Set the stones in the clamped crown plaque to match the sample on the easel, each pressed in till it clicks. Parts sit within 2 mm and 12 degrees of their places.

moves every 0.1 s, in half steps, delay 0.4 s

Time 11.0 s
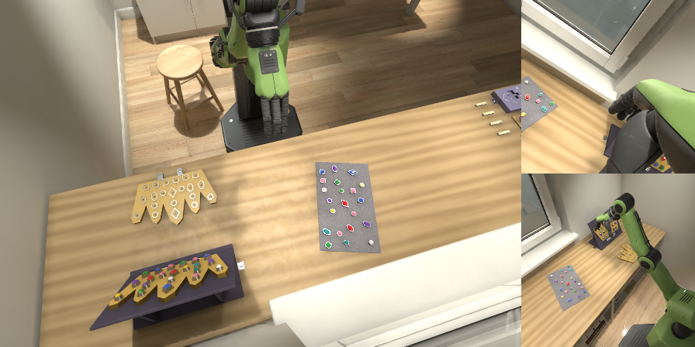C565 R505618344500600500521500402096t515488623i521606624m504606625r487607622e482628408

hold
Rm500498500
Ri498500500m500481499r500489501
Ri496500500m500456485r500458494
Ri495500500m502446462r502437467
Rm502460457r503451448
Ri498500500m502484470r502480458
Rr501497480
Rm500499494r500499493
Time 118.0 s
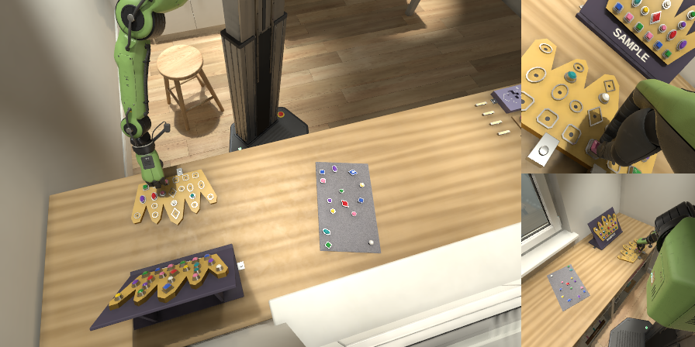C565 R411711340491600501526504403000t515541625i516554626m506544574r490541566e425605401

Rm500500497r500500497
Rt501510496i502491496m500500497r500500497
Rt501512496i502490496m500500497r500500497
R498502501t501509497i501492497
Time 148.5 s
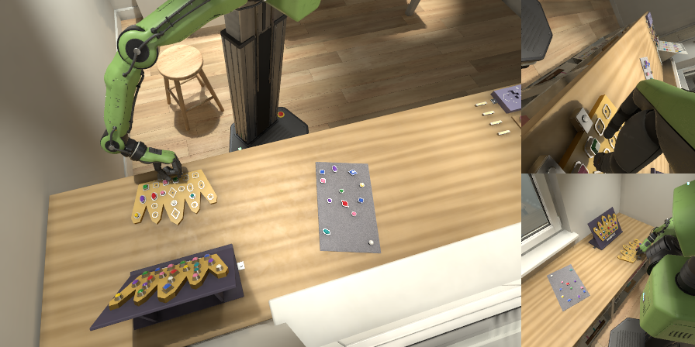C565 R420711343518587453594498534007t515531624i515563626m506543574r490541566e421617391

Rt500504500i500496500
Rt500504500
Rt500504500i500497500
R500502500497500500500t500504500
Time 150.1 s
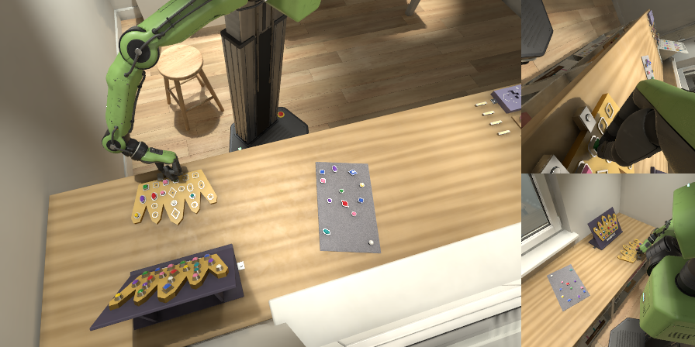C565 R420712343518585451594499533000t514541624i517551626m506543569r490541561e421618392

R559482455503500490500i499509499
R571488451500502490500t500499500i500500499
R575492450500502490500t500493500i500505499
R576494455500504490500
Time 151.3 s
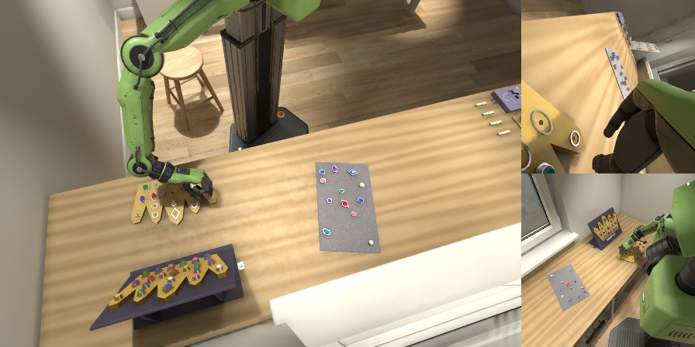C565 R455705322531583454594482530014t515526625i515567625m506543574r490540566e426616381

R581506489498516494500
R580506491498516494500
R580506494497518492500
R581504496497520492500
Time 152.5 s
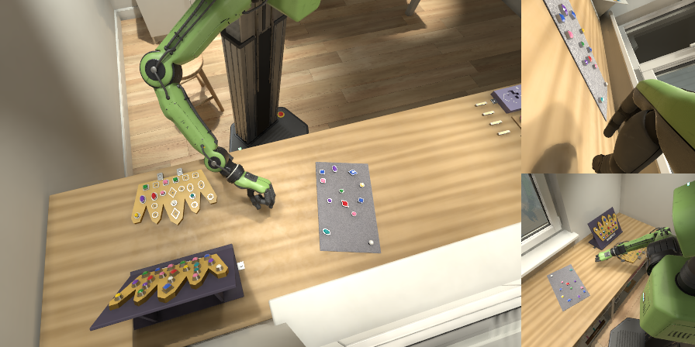C565 R508707316518577439594469488015t515526625i515567625m506543574r490540566e432638390

R587500514516534498500
R587498511520530500500
R586500507526528501500
R581500503528524502500
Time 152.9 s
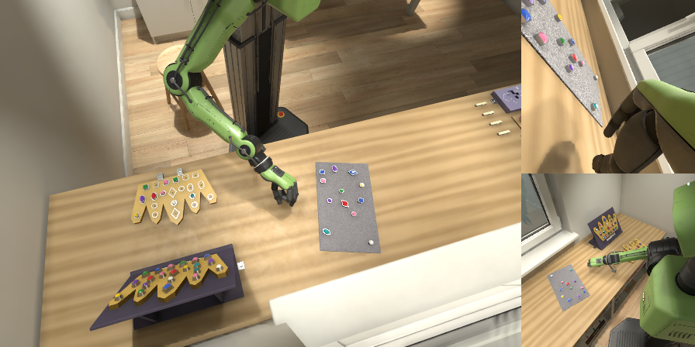C565 R525707319505581441587467462015t515526625i515567625m506543574r490540566e446657400

R575502505531522502500
R568504505532520504500
R560506504531516505500
R550508504528512504500
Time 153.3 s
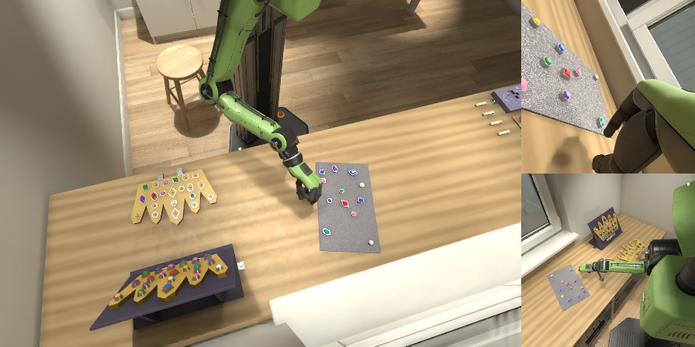C565 R543707321493590456576476440015t515526625i515567625m506543574r490540566e471670403

R537508503522510504500
R526506501516508501500
R513502501508504501500
hold
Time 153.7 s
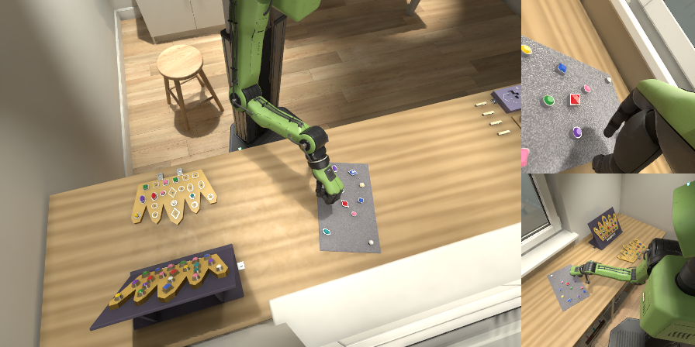C565 R554708322487596476569491429015t515526625i515567625m506543574r490540566e491673399

hold
hold
R501514502
R500528503
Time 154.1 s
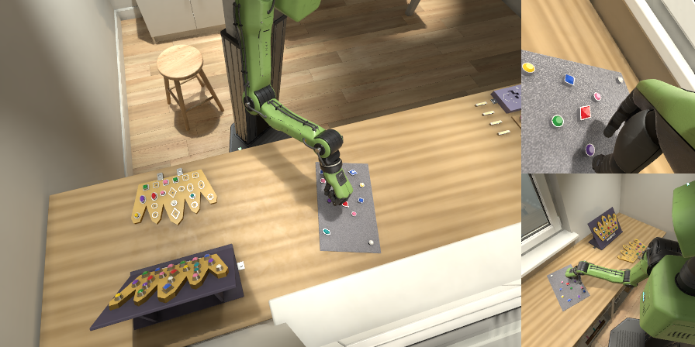C565 R559709323485598486566500425015t515526625i515567625m506543574r490540566e497672397

R498532501
R500526500499500498500t500502500i500499500
R500518500t500507499i500495499m500500499r500500499
R501512502500500500500t500502500i500499500m500501500r500500501
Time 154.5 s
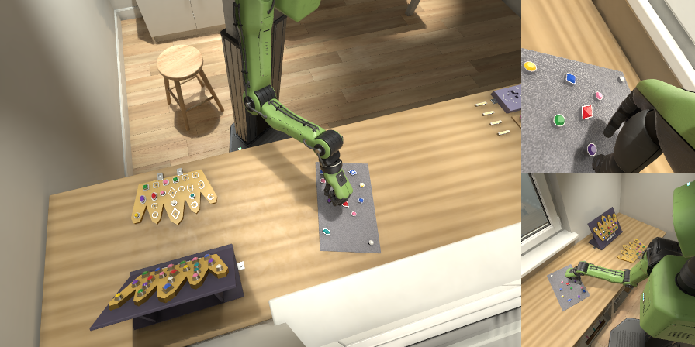C565 R559712323485598486566500425015t515526625i515567625m506543574r490540566e496672398

Rr500500501
Rm500500501
Rt500503500i500497500
R500502500t500504500i500495500
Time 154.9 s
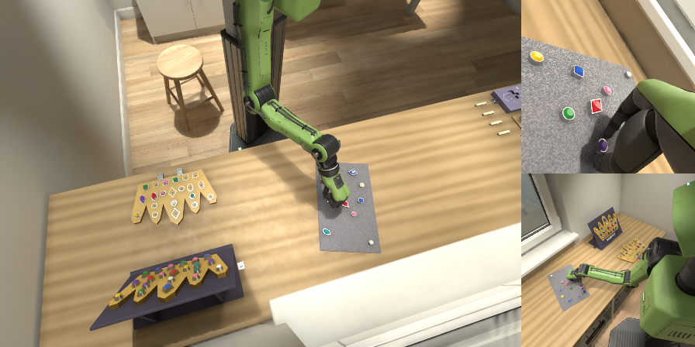C565 R559717323486598486567499425009t515530624i516564625m506543574r490540565e496672399

Rt500505500
Rt500505500i500495500
Rt500505500i500495500
Rt501502499i500498499
Rt501506498i501494498m500500499r500500499
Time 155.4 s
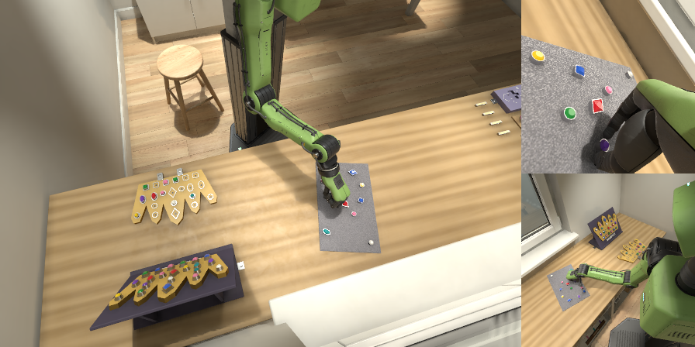C565 R559717323486598486567499425006t515532625i516562626m506543575r490540566e497672399

Rt502510496i502490496m500500497r500500497
Rt502511497
R500500500m500500497r500500497
R500486500t501510497m500500497r500500497
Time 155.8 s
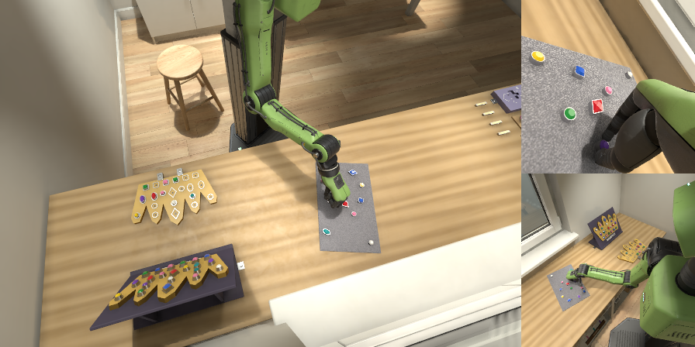C565 R559717323486598486567499425004t514533625i515560625m506544574r490540566e497672399

R496472498497500500500m500500497r500500497
R480462492489500495500t501507498i501494498m500500497r500500497
R456464487480502492500t501504499i500496499m500500497r500500497
R430472479475502489500m500500497r500501498
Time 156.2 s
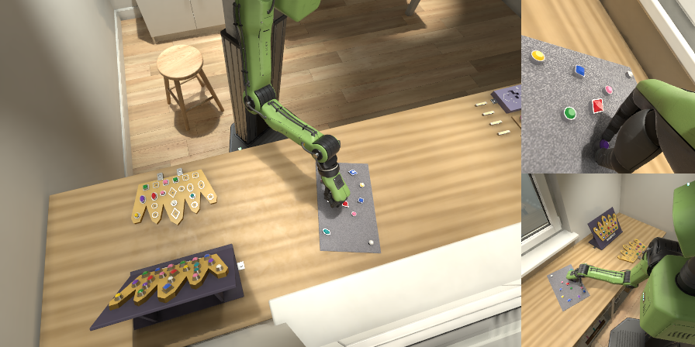C565 R559716323485598487566500425003t515534624i516560625m506544571r490540562e496672398

R414480473472500488500t500505499m500500499r500501500
R404488470473498490500
R402496470480498492500t501507498i501494498
R401500468484496495500t501505499i501495499
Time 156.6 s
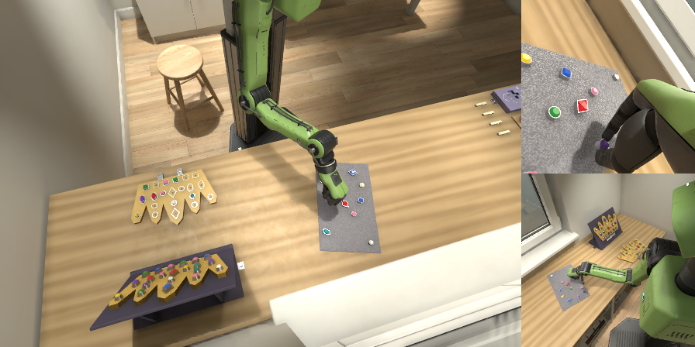C565 R553709321489597477566490425004t515534624i516560625m506544567r490541559e484672399

R404502466486494495500i501496499
R405500465491492494500
R407498464495492496500m500500501r500500501
R406498462499492498500
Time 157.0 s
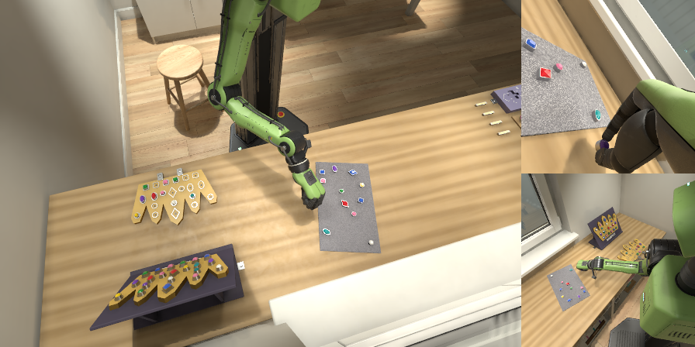C565 R530707314496591459565471430004t515534624i516560625m507544567r490541559e459664397

R404502463502492499500
R401502466504490499500
R401502468507490500500i500495499
R402500474510492500500
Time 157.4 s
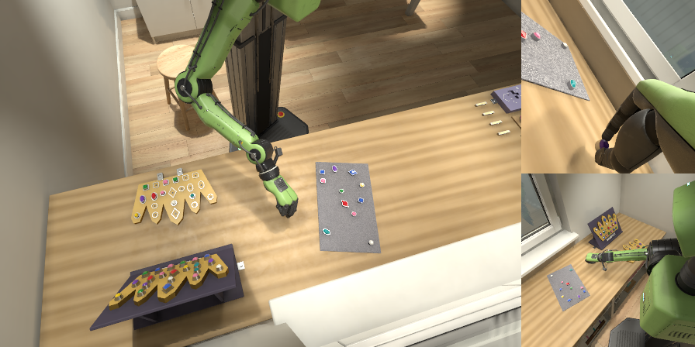C565 R510707306502589455568466435004t515534625i516561625m507544567r490541560e441648390

R406498479510494500500
R413498482511496502500
R416498487510496503500
R421498490510498503500
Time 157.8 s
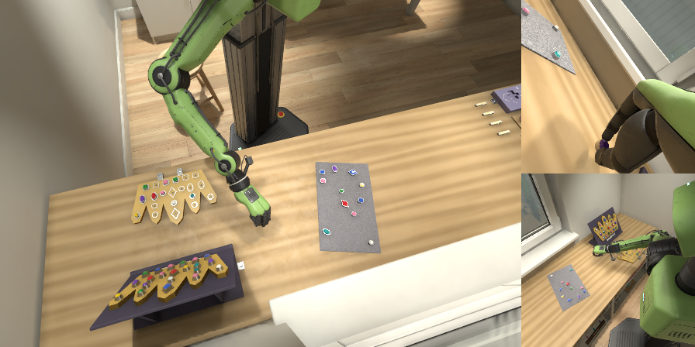C565 R489707300505591460573469439004t515534625i516561626m507544567r490541560e432631383

R424496494510498503500
R428496496508500504500
R429494497508500504500
R428496500508502504500
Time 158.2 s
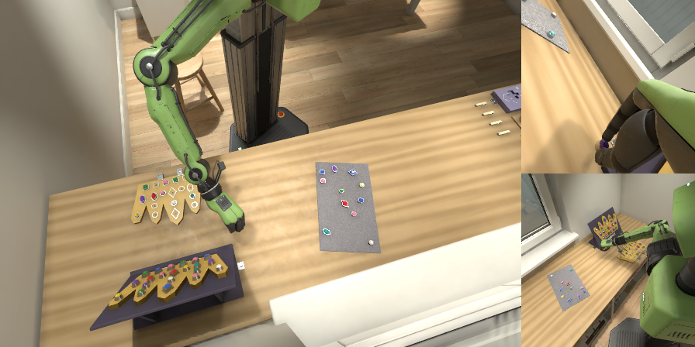C565 R473707297506594466575473439004t515534625i515561626m507544567r490541560e430622379

R426496504508502504500
R428498510508502504500
R427500516508502504500
R430498519508504504500
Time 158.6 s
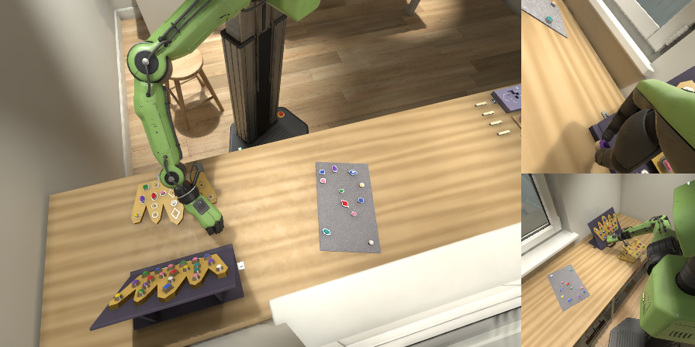C565 R458706297504596472575479438004t515534625i515561626m507544567r490541560e430617377

R431498520509504506500
R430500523509504506500
R430502526508504504500
R432502529508504504500
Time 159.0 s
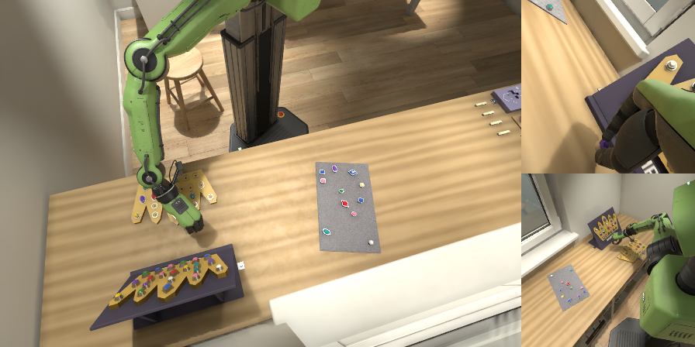C565 R442706299501597477575484436004t515534625i515561626m507544567r490541560e429615378

R433502534508504504500
R434502538508506504500
R436504541508506504500
R442504539506506505500
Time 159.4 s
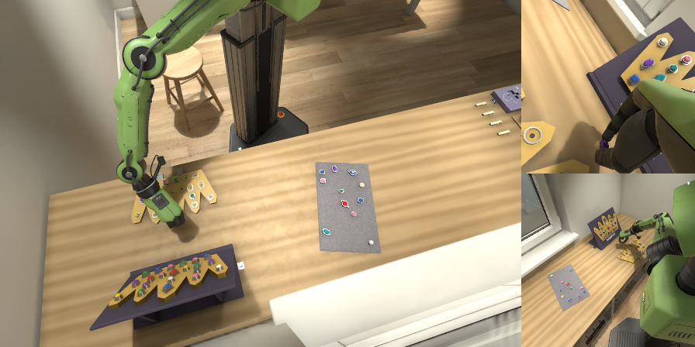C565 R427706304497599483573491433004t515534625i515561626m507544567r490541560e428615379

R449504535505506504500
R461502528504506502500
R474502522504504502500
R487502512
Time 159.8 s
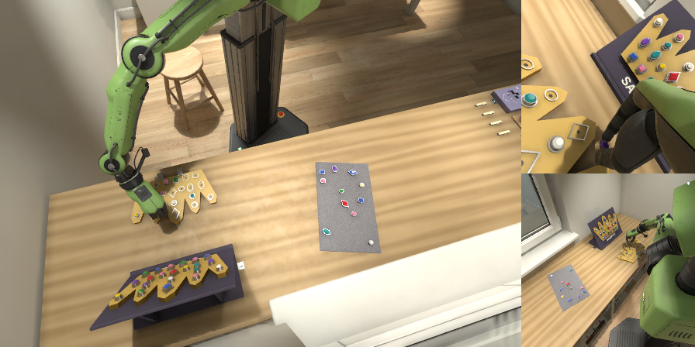C565 R413707313494599489571497429004t515534625i515561626m507544567r490541560e426616382

hold
R500500500
hold
hold
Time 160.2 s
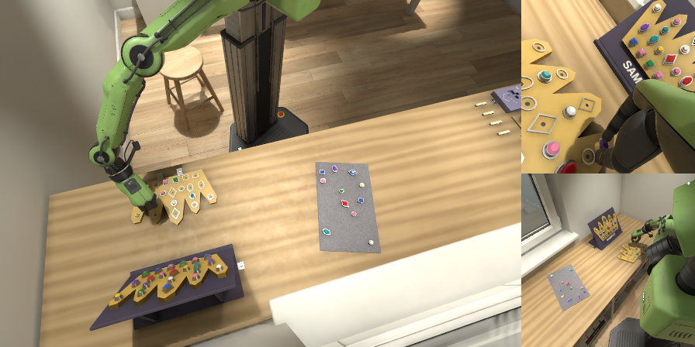C565 R405707318492599492568500427004t515534625i515561626m507544567r490541560e425617384

Rt500504499
hold
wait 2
R500510500497500502500
R500520500495500506500
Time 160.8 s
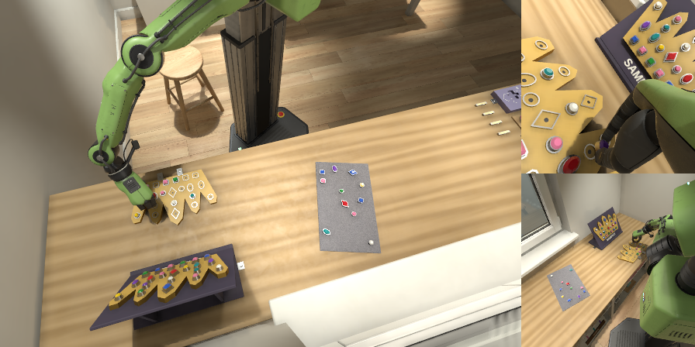C565 R405707319491599492568500427004t515534625i515560626m507544567r490541560e425617384

R501524502495502506500
R503520500495502504500
R503516500495502504500
R502514499
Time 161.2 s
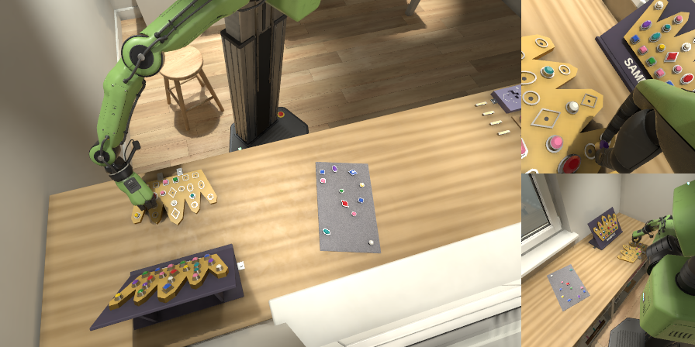C565 R405710318489599490568500427004t515534625i515560626m507544567r490541560e425618385

R500510500497502502500
R498508501
R500506503
R501506502498500501500
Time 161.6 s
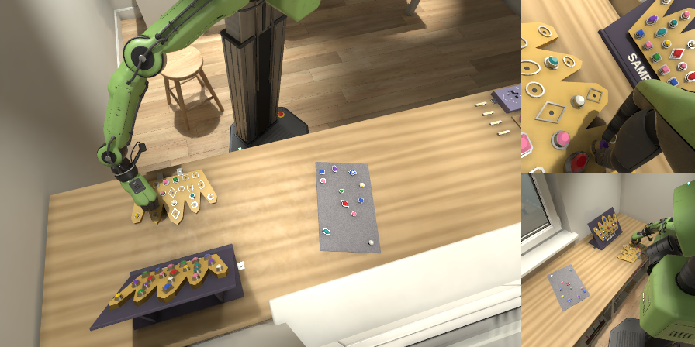C565 R406714318486598487567500426004t515534625i515560626m507544567r490541560e425620386

R500504500t500505498i501494498
Rt500506498i501493498
Rt500507498m500500499r500500499
Rt500508498i501492498m500500498r500501498
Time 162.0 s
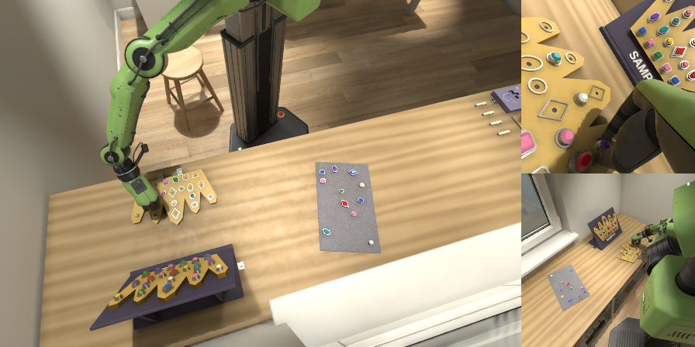C565 R405715318485598486567499426004t514534624i515560626m507544567r490541560e425621386

R498500501t500506498i501493498
R498490501503500498500t500502499i500498499m500500501r500500501
R500476500506498495500t500499500i500501500
R512466486504492495500t500497500i500502500
R532464472500490493500t500495500i499504500m500500502r500499502
R551472458496488491500t500496500m500499503r500499504
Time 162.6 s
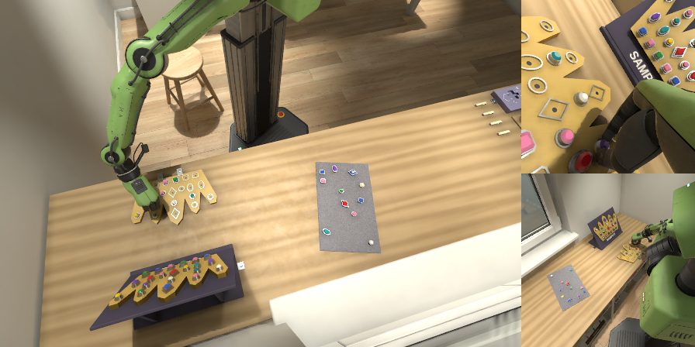C565 R405714318486598486567499426003t514534624i515560626m507544566r490542558e425621386

R563482454493488490500t501496501i500504500m500500505r500499504
R570488457491488491500t501495501i500505500m500499503r500499503
R572490460491490491500m499500502r500500502
R573492464490492493500t500498500m499500502
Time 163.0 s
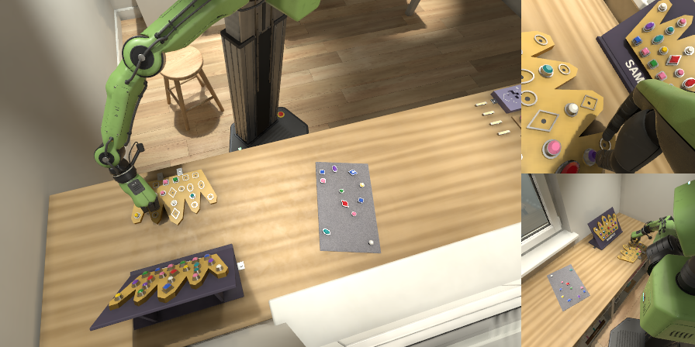C565 R411707313492599486571496430008t514531624i515563625m507544569r490541562e426617382

R575496470490494493500r500500501
R576498472490494493500
R577500477491494491500
R576500479491494491500
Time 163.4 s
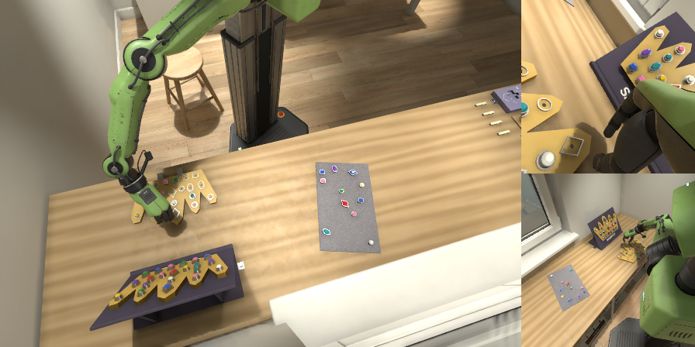C565 R425706305498598481576488436014t515526625i515568625m506543572r490540565e428617379

R578500481491496491500
R582500487491496491500
R585502491491498491500
R583504495491498491500
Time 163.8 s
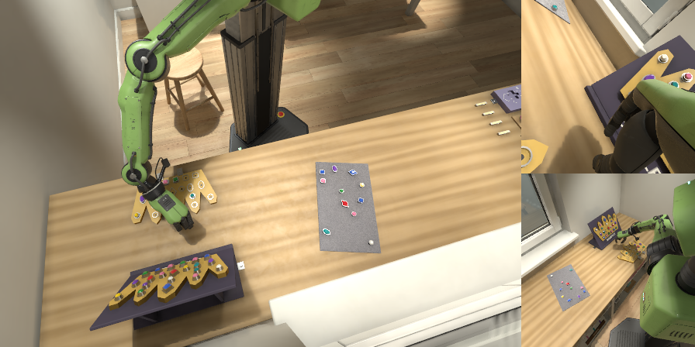C565 R441705299505596474578480440015t515526624i515568625m506543574r490540566e429618378

R580504499491500491500
R582504500491500491500
R583502502490502493500
R584500503490504493500
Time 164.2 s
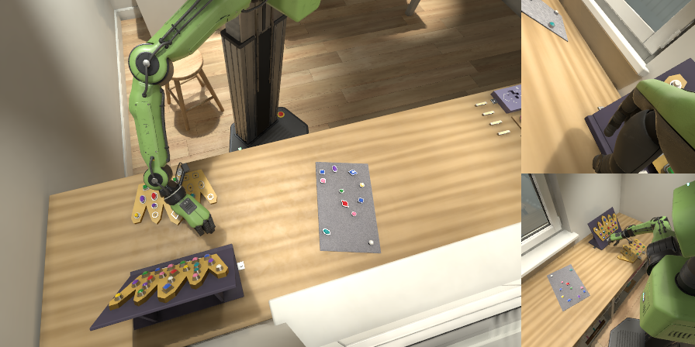C565 R459706296511594468577472443015t515526624i515568625m506543574r490540566e430622379

R588500505491504491500
R593502509494506492500
R598500513494508492500
R602498518494512492500
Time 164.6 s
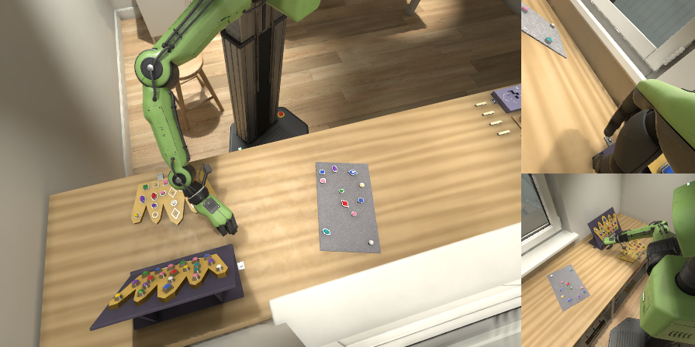C565 R476706296516591462575464445015t515526624i515568625m506543574r490540566e432628381

R604496521497514492500
R607498529500516493500
R609502532505518494500
R606502537510518493500
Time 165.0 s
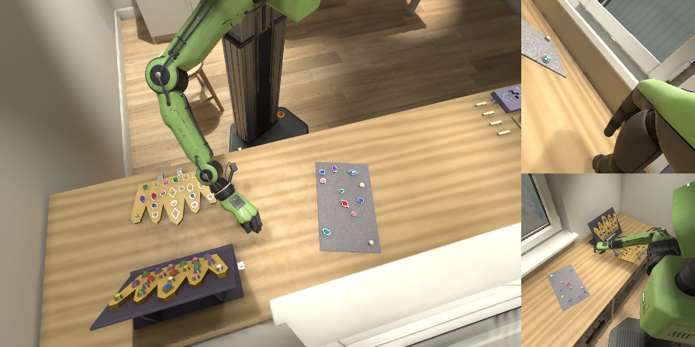C565 R499706298519588456569456442015t515526624i515568625m506543574r490540566e437639385

R603500544514518495500
R601500548518518497500
R602500549522518496500
R599502552526516496500e600560529
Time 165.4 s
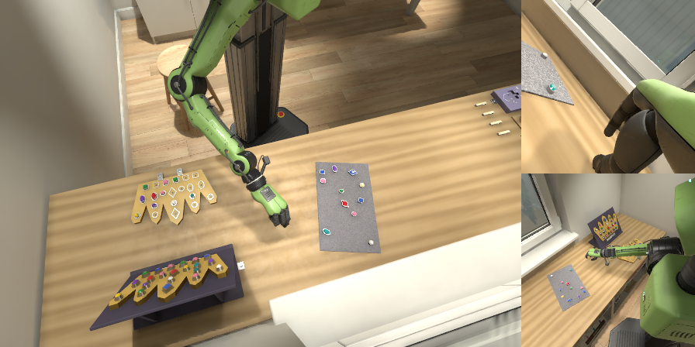C565 R522706305517588456558455432015t515526624i515568625m506543574r490540566e449654392

R595504552530516498500
R590506553534514500500
R588504550534512500500
R574506545533510501500
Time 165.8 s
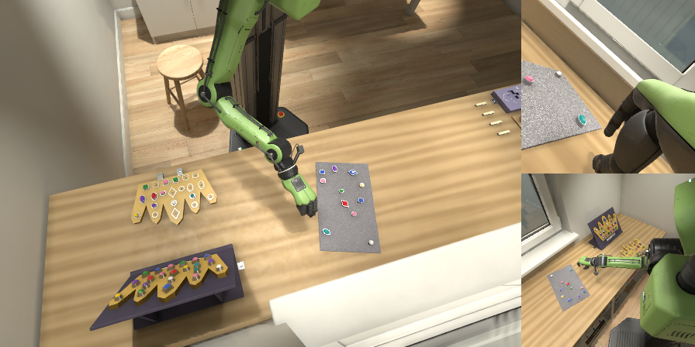C565 R541706314515593466549463421015t515526624i515568625m506543574r490540566e468668399

R560508538531508502500
R544508530524506502500
R530508521517504500500
R515506511508502501500
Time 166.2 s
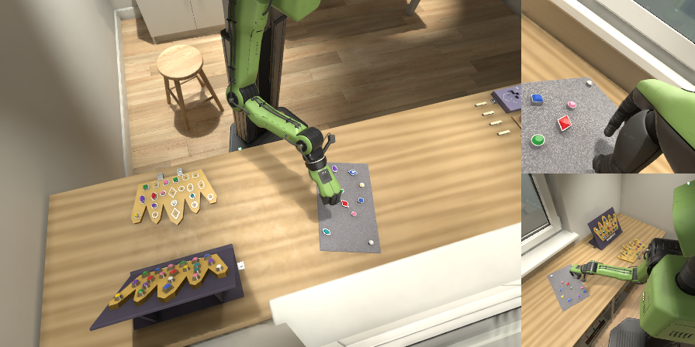C565 R559707325514598488540484410015t515526624i515568625m506543574r490540566e490673402

hold
hold
hold
R508516504500500497500
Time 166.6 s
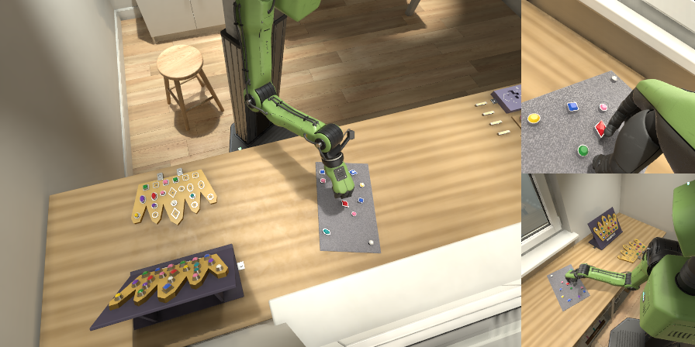C565 R567709331513599503536498407015t515526624i515568625m506543574r490540566e499673402

R516530508502498496500
R512534506
R506526501t500502500i500498500
R500520500t500505499i500497499
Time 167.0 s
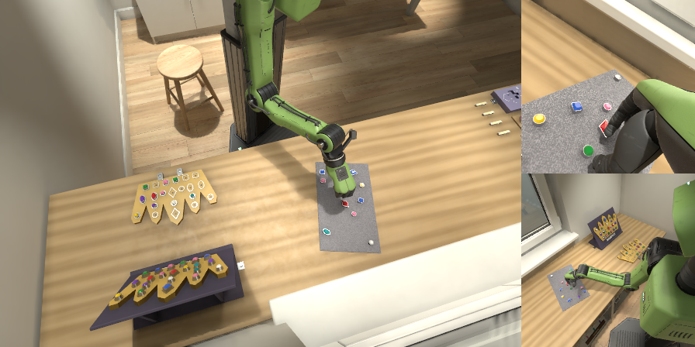C565 R569712331513599504537499407015t515526624i515568625m506543574r490540566e499673402

R500512500t500501500i500498500
Rt500503499i500497499
Rt501507499i501494499m500500498r500500498
Rt501506499m500500497r500500497
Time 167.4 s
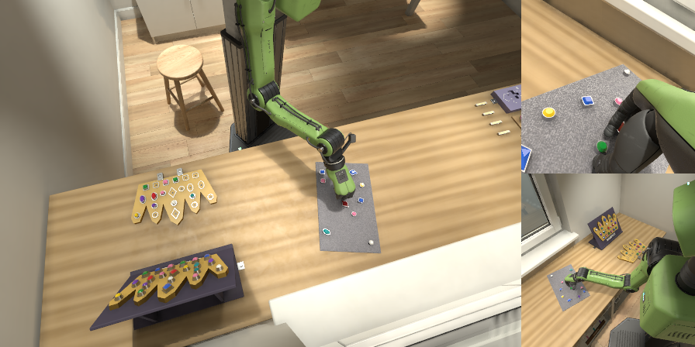C565 R570717332514599505538499407011t515529624i516566625m506543574r490540566e500674403

R500502500t501506499i501495499m500500497
R498502501t500506499i500495499m500500497r500500497
Rt500506498i500495499m500500497r500500497
Ri500494499m500500497
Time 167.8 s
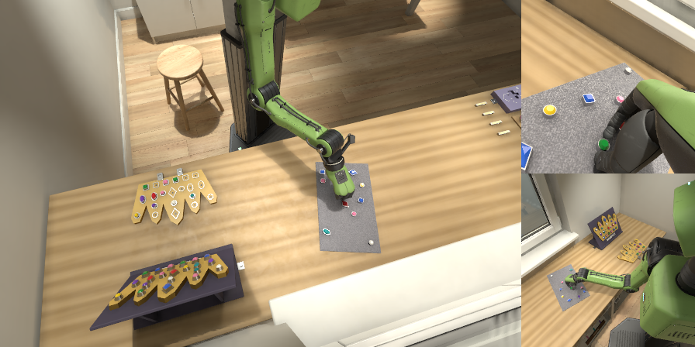C565 R570717332514599505538499407005t515533623i516562624m506543572r490540564e500674403

Rt500506498m500500497r500500497
R500500500t500505499i500495499m500500497
Rt500506499m500500497r500501497
Rt500505499m500500497
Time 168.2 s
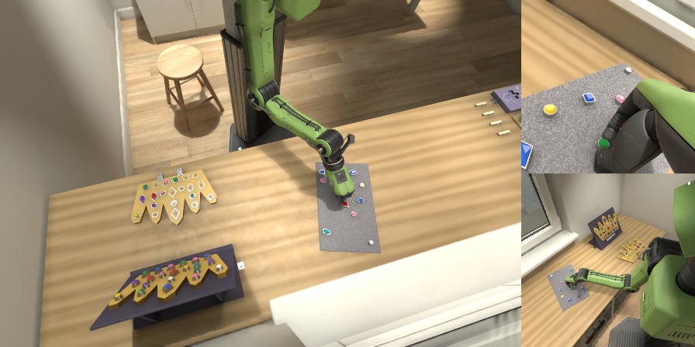C565 R570717332514599505538499407003t516534623i516561624m506543568r490540560e500674404

Rt500502500i500498500m500501498r499501499
Rt500501500i500499500m500501501r499501501
R500498500m500500503r500501502
R499484498t500502499i501498499r500500502
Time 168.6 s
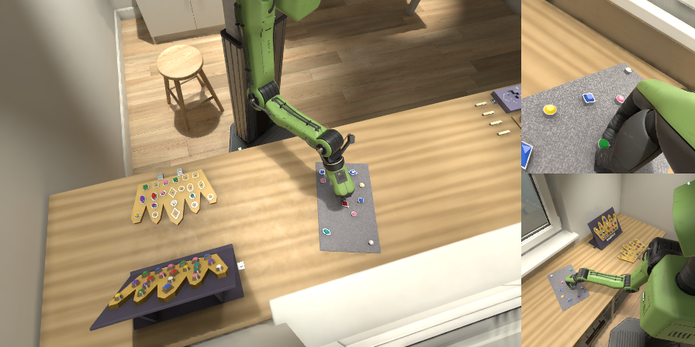C565 R570717332514599505538499407004t515534624i515561625m506544564r490541557e500674404

R495468496499502498500t500501499
R472460488493508493500t500503499i501497499
R443464482486514488500t500503500m500500501r500500501
R418474475483516487500t500504500
R407484471483516487500i500497499
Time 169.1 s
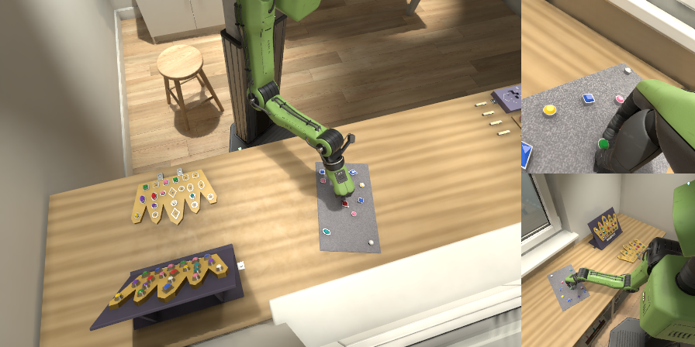C565 R569715332514599505537499407004t515534624i516562625m506544566r490542559e499674403

R402492470486514491500t500503499
R397496471487512492500t500504499i500496499
R395498467488512494500t500502499i500497499
R394498463491510494500
